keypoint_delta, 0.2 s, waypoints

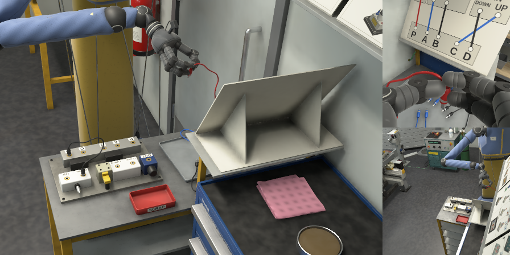R 51 793 1474, 68 41 -61, -64 -8 -77, 0, tips 0 -12 160, 15 4 159, -15 12 161. Base. Camera 1116, 4 57 82, 100 -6 0

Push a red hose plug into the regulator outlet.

R500500500503500503497500496t500509494i500497498m500488495 B500500500
